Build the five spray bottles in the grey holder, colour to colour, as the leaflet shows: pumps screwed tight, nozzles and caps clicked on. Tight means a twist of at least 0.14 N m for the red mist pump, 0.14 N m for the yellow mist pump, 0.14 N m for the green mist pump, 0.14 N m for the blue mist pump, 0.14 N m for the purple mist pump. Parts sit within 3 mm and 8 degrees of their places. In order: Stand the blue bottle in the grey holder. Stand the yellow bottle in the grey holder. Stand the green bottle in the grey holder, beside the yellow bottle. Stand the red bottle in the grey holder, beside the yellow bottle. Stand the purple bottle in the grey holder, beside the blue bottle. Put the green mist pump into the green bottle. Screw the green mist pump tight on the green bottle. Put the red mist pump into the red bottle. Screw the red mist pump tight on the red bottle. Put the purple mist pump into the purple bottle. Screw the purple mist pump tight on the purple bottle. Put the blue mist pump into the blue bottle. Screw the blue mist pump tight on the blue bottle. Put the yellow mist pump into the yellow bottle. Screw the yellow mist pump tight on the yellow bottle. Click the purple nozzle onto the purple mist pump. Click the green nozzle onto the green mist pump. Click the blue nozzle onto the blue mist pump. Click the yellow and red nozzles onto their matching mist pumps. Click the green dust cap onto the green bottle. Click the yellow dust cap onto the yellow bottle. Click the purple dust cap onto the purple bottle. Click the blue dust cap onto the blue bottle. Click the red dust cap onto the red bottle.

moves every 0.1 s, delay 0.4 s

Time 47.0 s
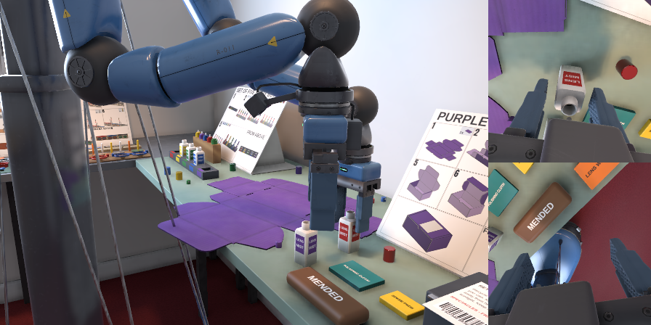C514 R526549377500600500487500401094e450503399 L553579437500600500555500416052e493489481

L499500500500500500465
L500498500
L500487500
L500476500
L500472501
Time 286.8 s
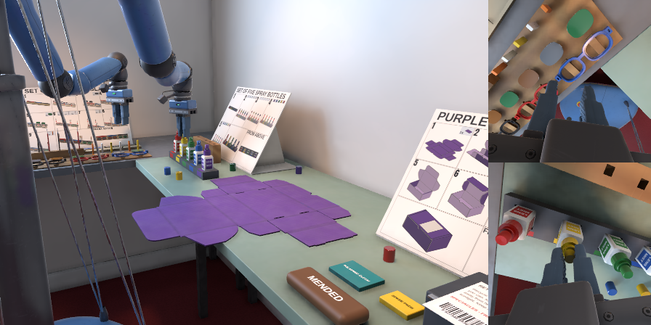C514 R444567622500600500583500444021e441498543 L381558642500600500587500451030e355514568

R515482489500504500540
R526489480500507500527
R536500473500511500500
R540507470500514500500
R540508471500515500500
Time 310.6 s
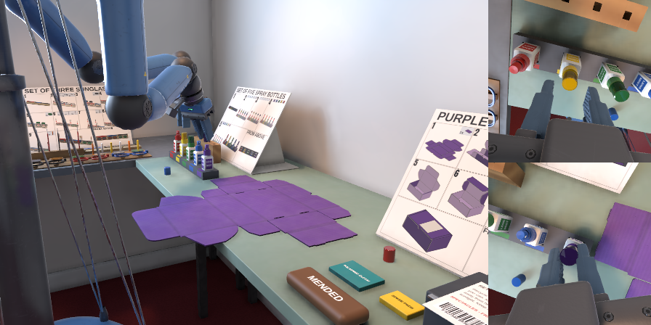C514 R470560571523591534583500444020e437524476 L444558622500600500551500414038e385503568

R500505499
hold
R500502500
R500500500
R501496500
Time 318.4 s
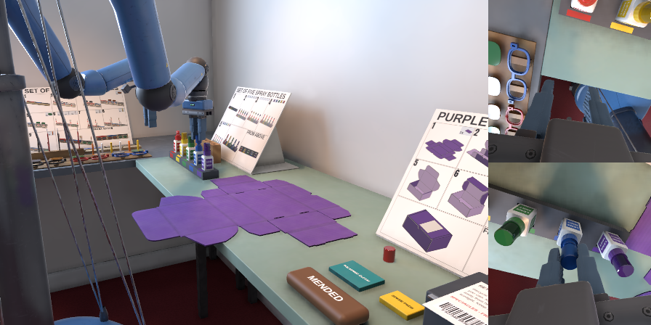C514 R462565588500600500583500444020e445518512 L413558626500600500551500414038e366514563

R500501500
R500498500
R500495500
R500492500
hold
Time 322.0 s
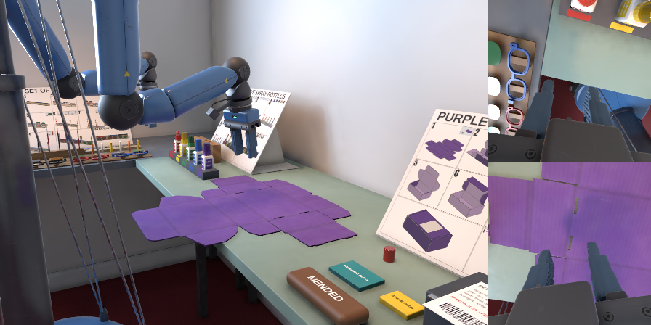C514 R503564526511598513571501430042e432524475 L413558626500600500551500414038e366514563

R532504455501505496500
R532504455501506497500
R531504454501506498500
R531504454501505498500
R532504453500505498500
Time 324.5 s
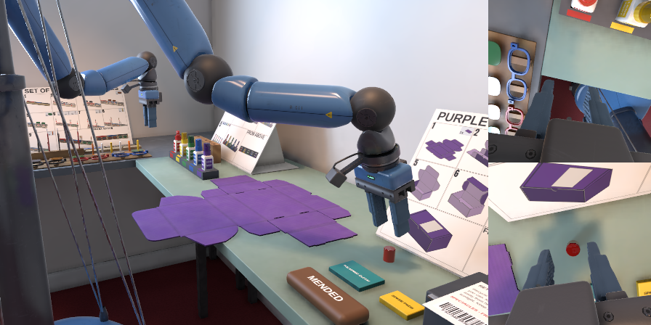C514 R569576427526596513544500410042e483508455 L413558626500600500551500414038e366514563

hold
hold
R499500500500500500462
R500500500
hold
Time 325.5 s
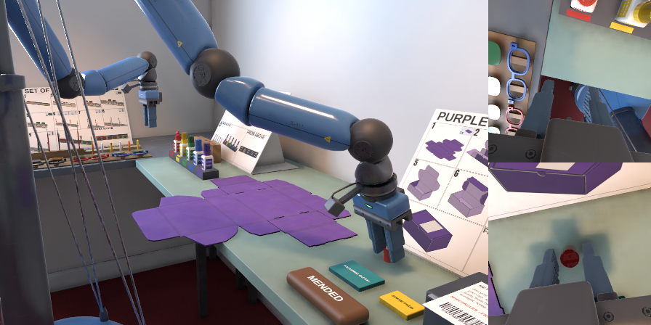C514 R569588426526596513544500410024e487505453 L413558626500600500551500414038e366514563

R500472500
R500467500
R499469500
R500481500
hold
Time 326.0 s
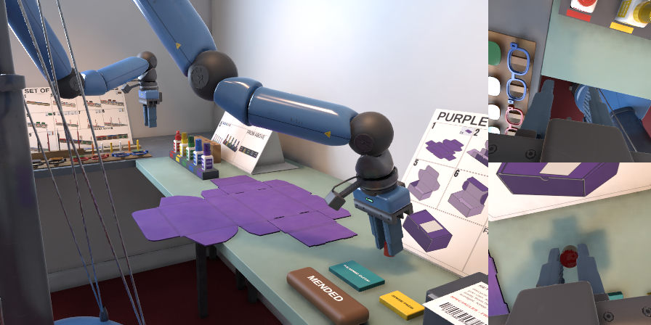C514 R569584426527596513544500410020e486506454 L413558626500600500551500414038e366514563

R500500500
hold
R499498502 L497500500
R495489510 L484500501
R489480520500499500500 L469500502
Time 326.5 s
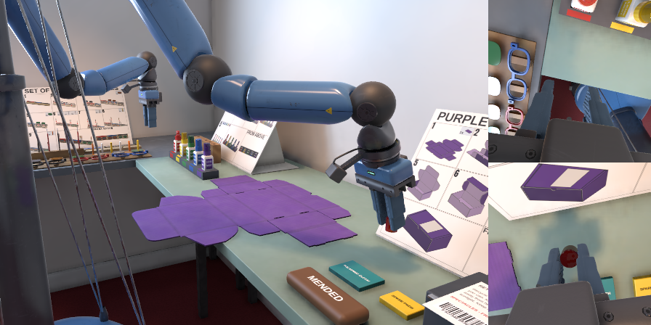C514 R569573426526596513544500410020e483508455 L413558626500600500551500414038e366514563

R482482533500498500500 L459499503
R477490543500497500500 L453500503
R475495547500497500500 L451500503
R475497548501497500500 L453500502
R475498548501497500500 L459500502
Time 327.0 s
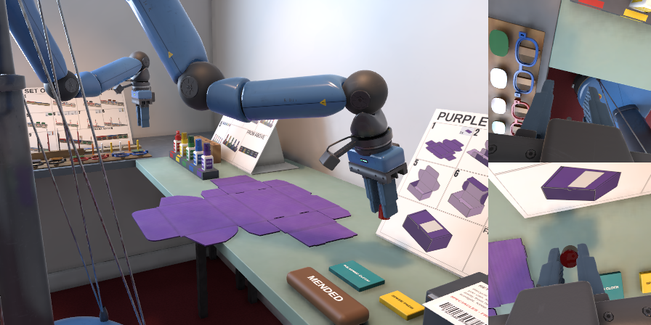C514 R566568432527596513545500411020e479511458 L404558627500600500551500414038e363516561

R475498548501496501500 L467500502
R476498548501496501500 L482500501
R476498548500496500500
R476498548500496500500
R475497548501496500500 L500499500
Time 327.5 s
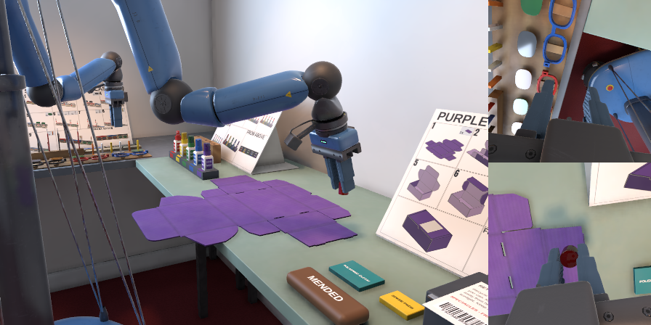C514 R552565458526595514550499413020e463520471 L379558628501600500551499414038e352520556

R475497548501495500500
R475497547501495500500
R475497547501495500500
R476497548501495501500
R476497548500495501500
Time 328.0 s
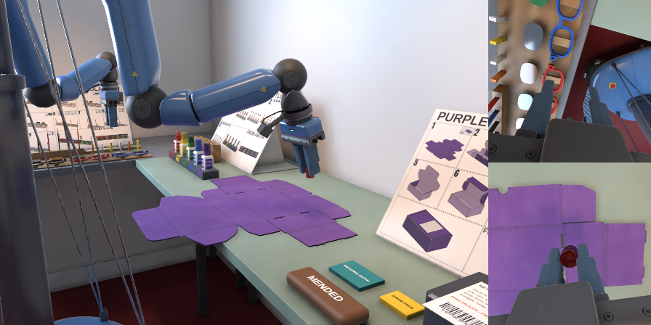C514 R538563485525596516557499418020e447524479 L376558628500600500551500414038e351520555

R475498548500495500500
R475498548501495500500 L500500500
R475497548501495500500
R474497547501495500500
R473497547501494501500
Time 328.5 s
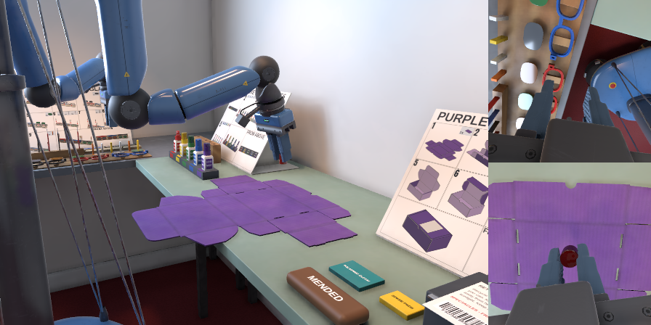C514 R524562512523596518564499423020e437524479 L376558628500600500551500414038e351520555

R473497546501494501500
R471497546501495500500
R470497545501495500500
R469497544500494501500
R468497544500495501500
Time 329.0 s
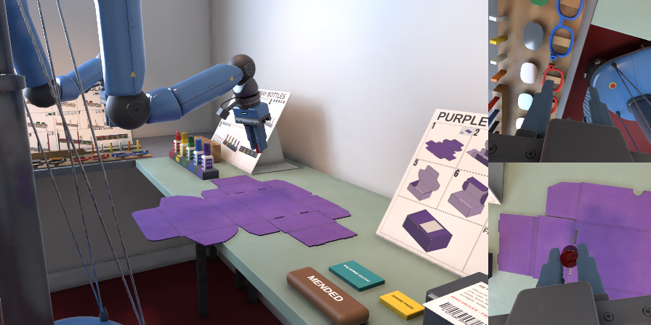C514 R510560538521596521571499430020e436524478 L376558628500600500551500414038e351520555

R468497544501495501500
R468497544501495501500
R468497544500495500500
R468496544500495500500
R468496544501495501500
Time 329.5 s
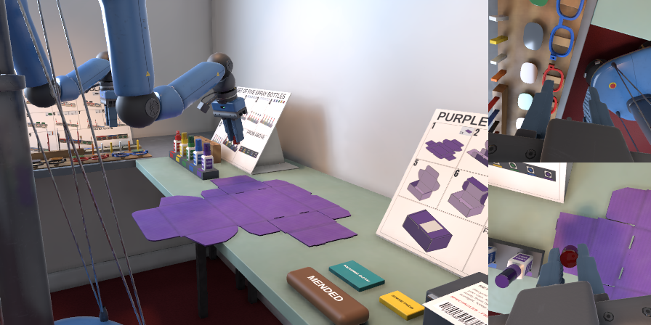C514 R493559562519596522578499437020e440524483 L376558628500600500551500414038e351520555

R468497544501495501500
R468497544500495500500
R468496544500496500500
R468496543501496500500
R468496543501496500500
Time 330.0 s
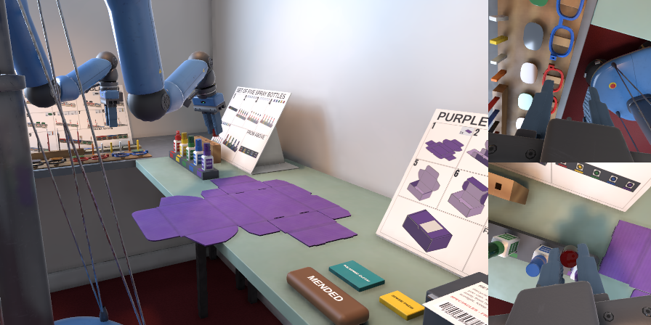C514 R475557586517596524583500444020e443523497 L376558628500600500551500414038e351520555

R469496543500496501500
R469496543500496501500
R468496543501497500500
R468497543501497500500
R469498541500497500500
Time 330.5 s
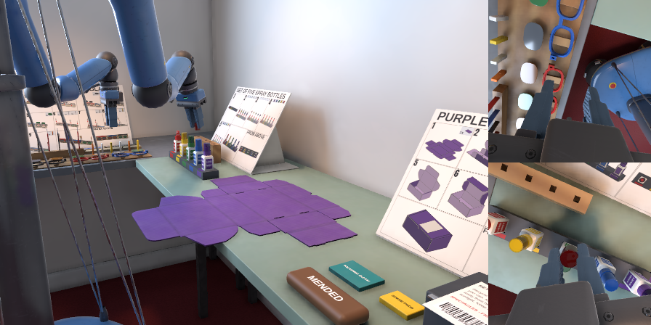C514 R457555611515595526587499451020e441517516 L376558628500600500551500414038e351520555

R475503534500498501500
R482508525501498501500
R491506513
R498502504
hold
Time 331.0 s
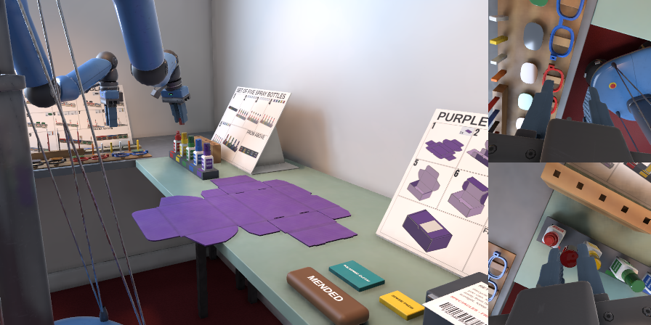C514 R439554634513596526590499456020e436503537 L376558628500600500551500414038e351520555

R501500499
hold
hold
R500510500
R499519499
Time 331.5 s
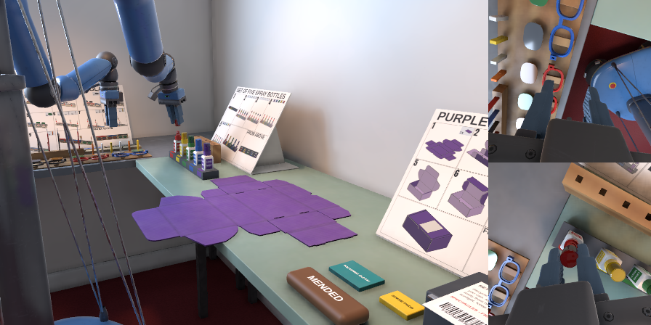C514 R436557639512595527590500457020e434497544 L376558628500600500551500414038e351520555

R499520499
R500518500
R500513500
R500508500
R500504499
hold
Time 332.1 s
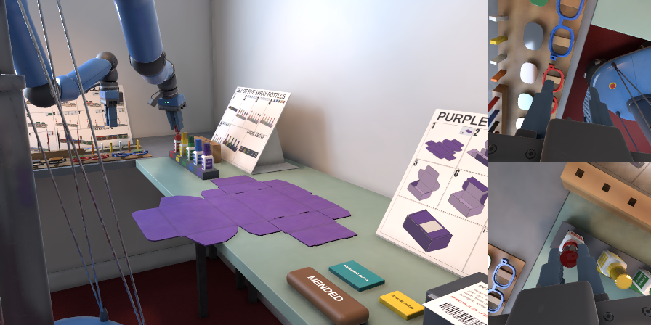C514 R436563639512596527590500457020e433497544 L376558628500600500551500414038e351520555

R500502500
R500499500
R500496499
R500493499
R500494500
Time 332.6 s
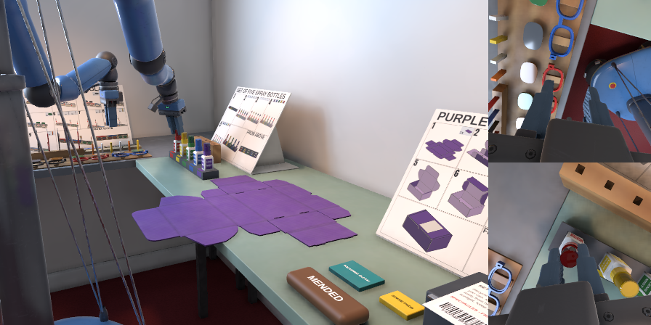C514 R436567639513595527590500457020e433496545 L376558628500600500551500414038e351520555

hold
hold
hold
R500503500
R500506499500500500518
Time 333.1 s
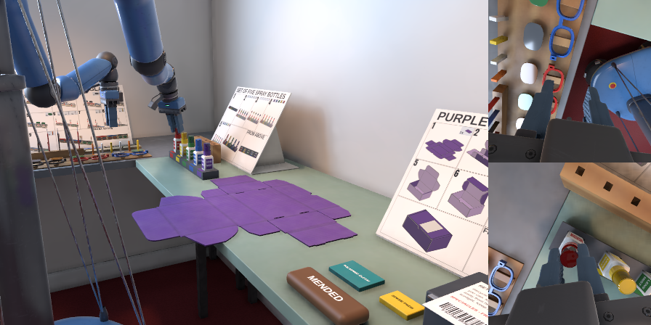C514 R436565639512595527590500457020e433497544 L376558628500600500551500414038e351520555

R500505499
hold
hold
hold
hold
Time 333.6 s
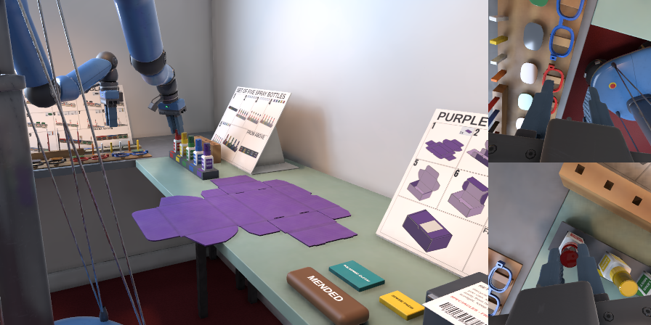C514 R436566639512596527590500457020e433497545 L376558628500600500551500414038e351520555

R499497500499500500522
R496482497496500502500
R491468494491500504500
R482464488484500507500
R474465483479500509500
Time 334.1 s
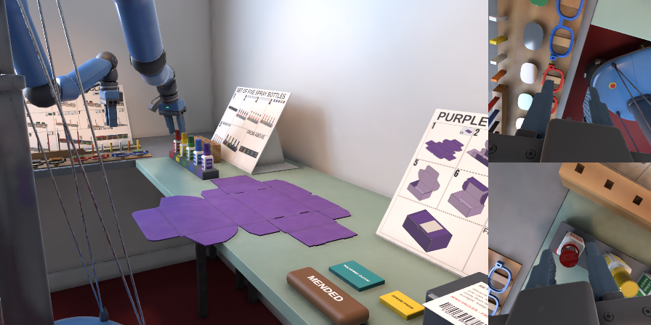C514 R436567639512596527590500457045e433497545 L376558628500600500551500414038e351520555

R472467483485500507500
R475471486494500503500
R484483491
hold
hold
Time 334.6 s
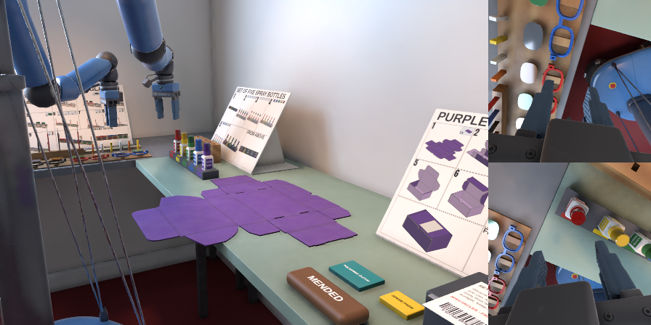C514 R427550633502600503590500457060e432488551 L376558628500600500551500414038e351520555

hold
R500500500
hold
hold
hold
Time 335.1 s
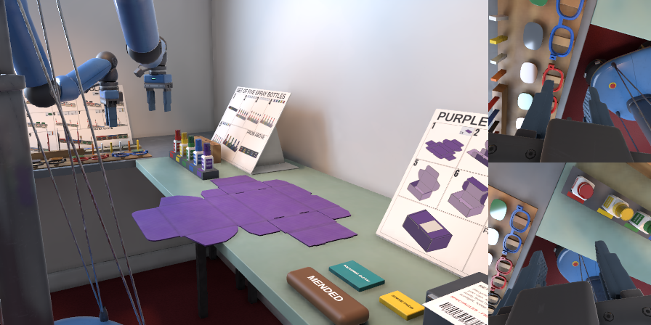C514 R421544630500600500590500457060e430489551 L376558628500600500551500414038e351520555

hold
hold
hold
hold
hold
